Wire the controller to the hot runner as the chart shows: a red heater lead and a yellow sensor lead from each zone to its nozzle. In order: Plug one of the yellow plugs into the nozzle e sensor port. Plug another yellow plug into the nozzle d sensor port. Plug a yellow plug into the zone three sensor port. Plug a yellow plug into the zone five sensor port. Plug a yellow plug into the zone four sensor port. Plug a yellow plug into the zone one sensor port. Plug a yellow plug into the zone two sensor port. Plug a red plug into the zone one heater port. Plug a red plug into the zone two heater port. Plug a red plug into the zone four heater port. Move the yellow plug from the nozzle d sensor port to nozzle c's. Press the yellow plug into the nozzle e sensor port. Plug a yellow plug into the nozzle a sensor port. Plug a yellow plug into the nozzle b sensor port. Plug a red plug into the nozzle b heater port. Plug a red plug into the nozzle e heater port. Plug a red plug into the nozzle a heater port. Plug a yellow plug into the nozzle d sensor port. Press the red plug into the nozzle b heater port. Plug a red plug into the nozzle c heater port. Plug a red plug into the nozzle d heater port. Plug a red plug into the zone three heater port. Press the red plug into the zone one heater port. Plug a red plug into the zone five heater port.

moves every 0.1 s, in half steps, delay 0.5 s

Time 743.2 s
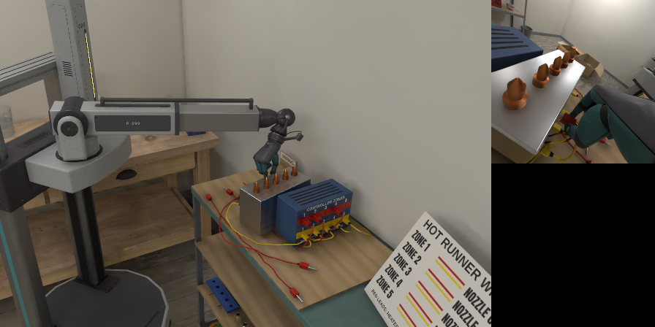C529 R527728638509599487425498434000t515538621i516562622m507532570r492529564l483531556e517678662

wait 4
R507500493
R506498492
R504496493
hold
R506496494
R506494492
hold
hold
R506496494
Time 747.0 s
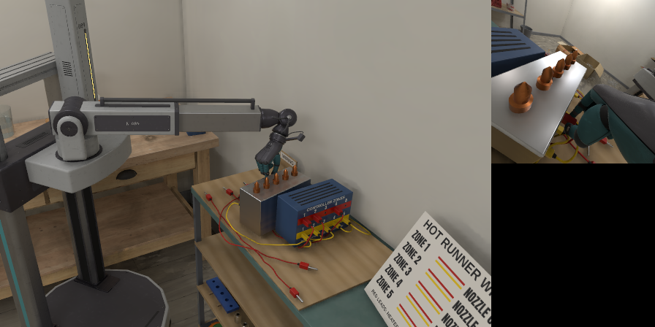C529 R529728637509599487425498434000t514538621i516562622m507532570r492529564l483531556e518678661

R511498491
hold
R509498494
hold
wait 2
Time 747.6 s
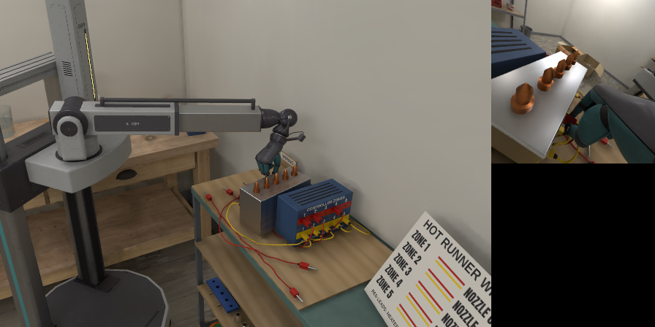C529 R529728637509599487425498434000t514538621i516563622m507532570r492529564l483531556e519678660

R502496497
R498496499
R494498501
R491496503
R492496504
hold
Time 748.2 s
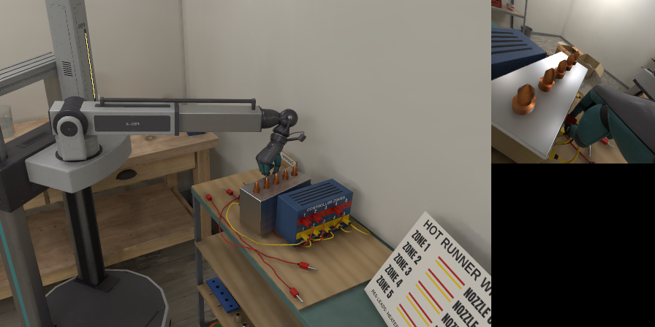C529 R529728636509599487425498434000t515538621i516562622m507532570r492529564l483531556e519678660

hold
hold
hold
R496496499t502519492i504477492r500500499
